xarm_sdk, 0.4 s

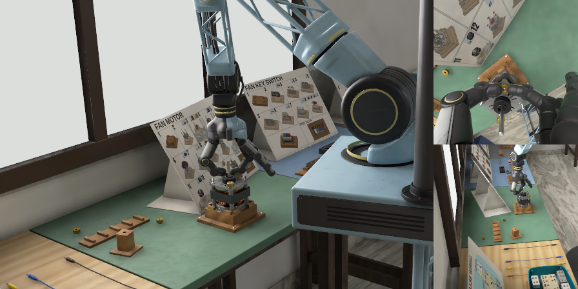R 548 -308 918, 0 0 -100, -85 -53 0, 8, tips 0 -19 156, 30 119 161, 0 13 159, -30 118 162. Base. Camera -184 1257 1524, 42 -86 -29, -90 -42 -6
arm.set_servo_cartesian([548.1, -308.3, 917.9, -180.0, 0.0, -57.7])
arm.set_gripper_position(43)
arm.move_thumb(0.0, -18.5, 156.4)
arm.move_index(30.3, 118.8, 161.4)
arm.move_middle(0.0, 12.6, 158.6)
arm.move_ring(-30.3, 118.4, 162.1)
base.move(0.0, 0.0, 0.0)

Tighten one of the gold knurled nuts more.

arm.set_servo_cartesian([548.9, -308.4, 915.5, -180.0, 0.0, -74.7])
arm.set_gripper_position(0)
arm.move_thumb(0.0, -9.7, 152.8)
arm.move_index(30.3, 105.9, 170.1)
arm.move_middle(0.0, -2.5, 151.2)
arm.move_ring(-30.3, 105.5, 170.8)
